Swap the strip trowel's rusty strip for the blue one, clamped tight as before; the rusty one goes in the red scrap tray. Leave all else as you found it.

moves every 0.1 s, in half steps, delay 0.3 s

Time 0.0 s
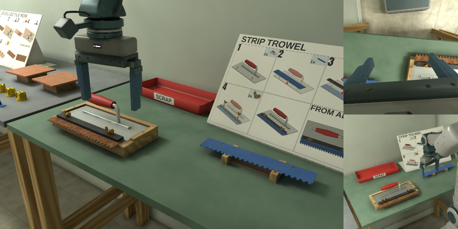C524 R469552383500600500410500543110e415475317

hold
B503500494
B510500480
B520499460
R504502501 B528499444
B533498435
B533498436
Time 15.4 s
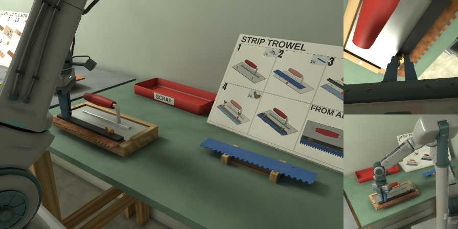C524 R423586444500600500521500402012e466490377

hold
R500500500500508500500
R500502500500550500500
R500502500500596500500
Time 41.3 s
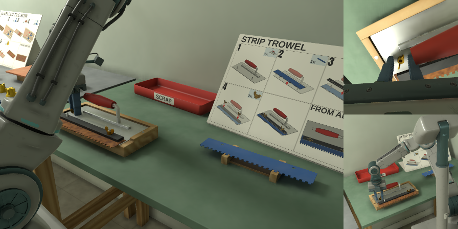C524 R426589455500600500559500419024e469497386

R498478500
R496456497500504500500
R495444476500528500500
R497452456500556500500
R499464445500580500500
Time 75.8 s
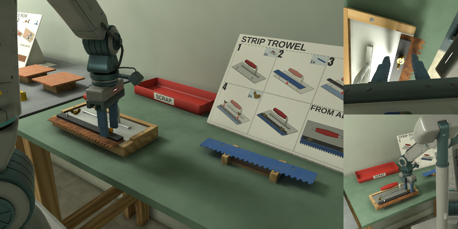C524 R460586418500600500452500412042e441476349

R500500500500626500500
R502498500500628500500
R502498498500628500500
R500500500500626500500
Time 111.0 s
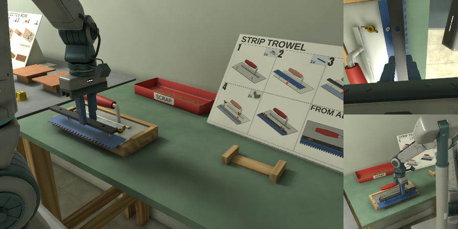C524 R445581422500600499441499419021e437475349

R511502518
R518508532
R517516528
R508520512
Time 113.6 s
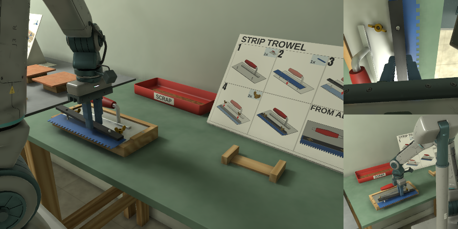C524 R448586427501600499442500419021e445477355

R498508500497500495500
R498508500497498495500
R500508500496500497500
R500506500498500498500
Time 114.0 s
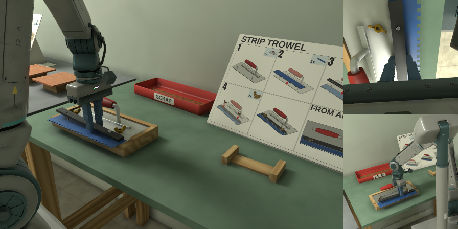C524 R448587427504600497442500418021e446478357

hold
hold
hold
R500502500502500502514
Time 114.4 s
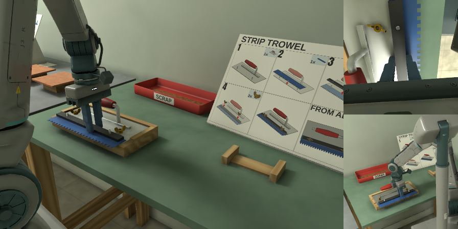C524 R448589427507600495442500418021e447478359

R500502500502500502509
hold
hold
hold
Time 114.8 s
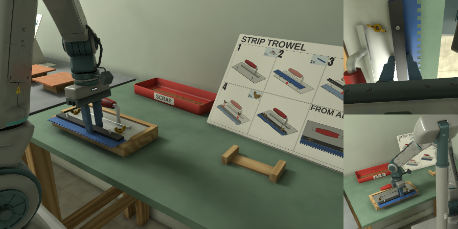C524 R448589427507600495442500418030e447478359

hold
R500478500505500507500
R502458500508494512503
R514452491506470511500
R530464482503442507492
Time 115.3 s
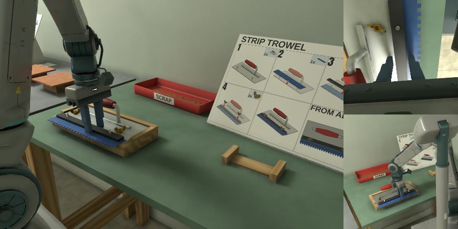C524 R447589427506600496443500418030e446478358

R548478473500414502500
R557488469500398500496
R556494485500396500500
R553494502500404500500
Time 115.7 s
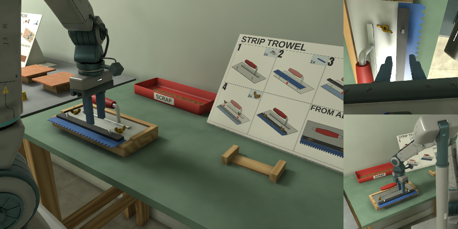C524 R452580425500600500467500406025e440476350

R542496515500424500500
R531498518500446500500e536506511
R514500513500470498500e527504507
hold
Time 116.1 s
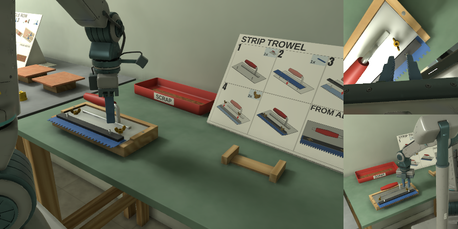C524 R463579423500600500535500406024e443476350

R500500500
hold
hold
hold
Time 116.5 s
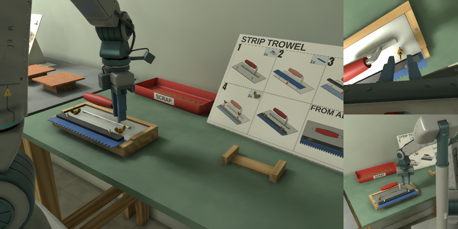C524 R466579425500600500552499415024e447476351

R500518500
R500536502500502500500
R500548502
R500544502
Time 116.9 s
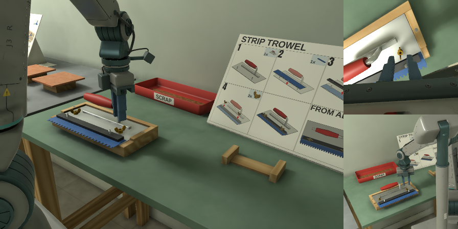C524 R466579425501600500552500415024e447477351

R500532500
R502516500
R500506498
hold
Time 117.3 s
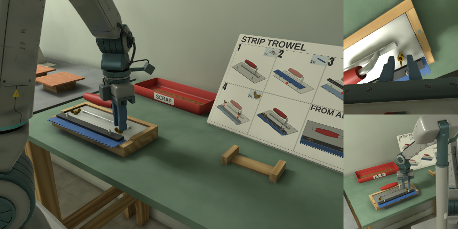C524 R466588425500600500551499414024e453478355

hold
R500500500500500500484
hold
hold
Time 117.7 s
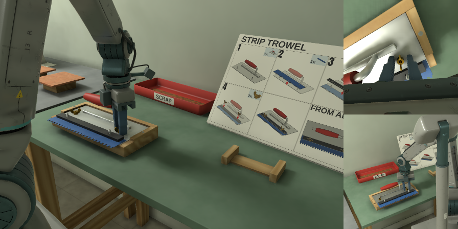C524 R466589425501600500551499414024e454478355

hold
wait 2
R500480500
R497460495
R484446480
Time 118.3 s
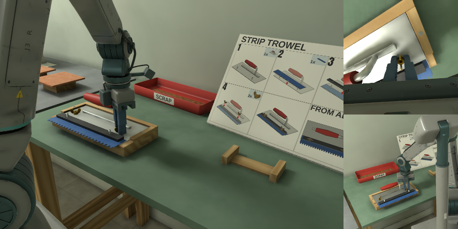C524 R466589425501600500551499414013e454478355

R470448465
R465464462
R470482467
R483494482
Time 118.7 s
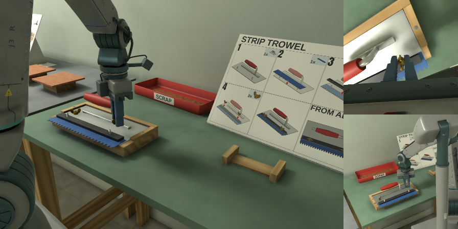C524 R463580421501600500551500414013e442476349

hold
hold
hold
R505514503
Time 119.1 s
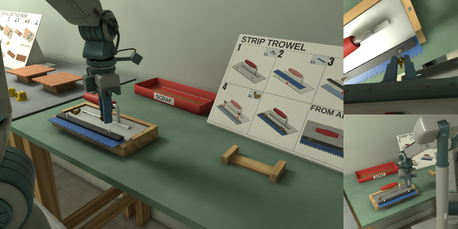C524 R459578417501600500551499414013e434475345

R509528504
R509532506
R505526505
R502520502
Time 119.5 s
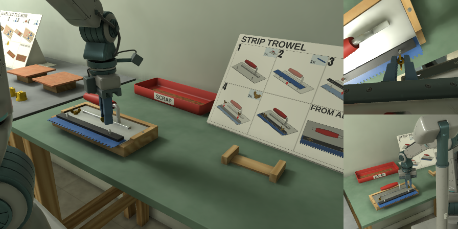C524 R460580418500600500551499414013e437475346

R502516500
hold
R502504500
hold
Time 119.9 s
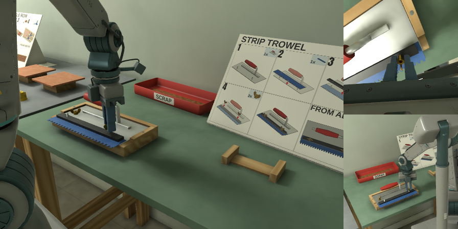C524 R460585418500600500551499414013e442475349

hold
R502500500500550500500
R502500500500600500500
R502500500500624500500
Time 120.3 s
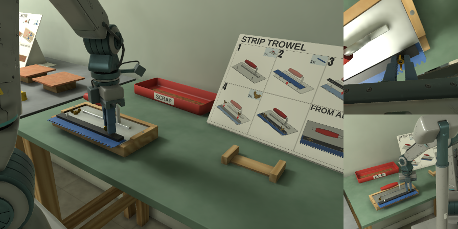C524 R460585418500600500551499414013e442476349

R502500500500626500500
R502500502500628500500
R502500502500628498500
R502500502500628498500
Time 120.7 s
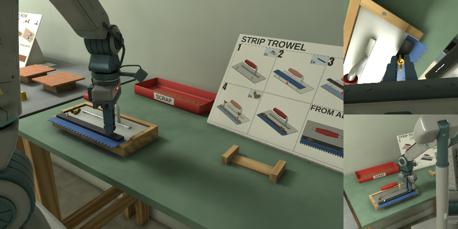C524 R460585418500600499476499403013e442476349

R502500502500626498500
R502500502502626500500
R502498502502628500500
R504498503500628498500
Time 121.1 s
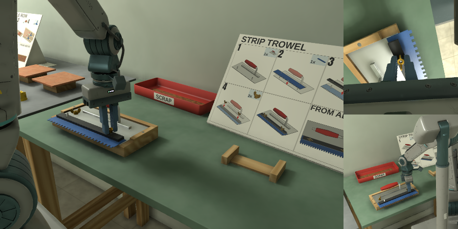C524 R460586418500600499409500458013e441476349

R504498503500628498500
R504498503500628498500
R505498503502628498500
R505498503500626498500
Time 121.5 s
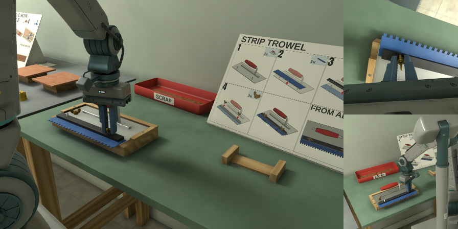C524 R460586418500600499411500545013e441476350

R505498503500626498500
R504498503500628498500
R504498503502620498529
R504498503502578498500
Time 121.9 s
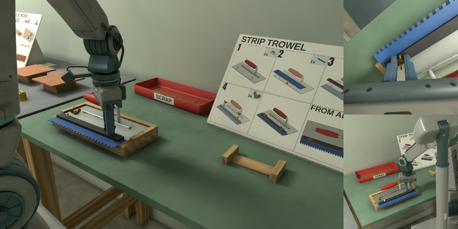C524 R460586418499600499479501598013e440476350

hold
hold
R500500500500492500500
R498500500500450500500
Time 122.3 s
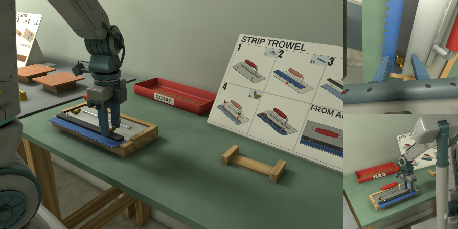C524 R460586419500600500536500593042e440475350

R498500500500404500500
R498500500500378500500
R498500500500374500500
R500500500500374500500
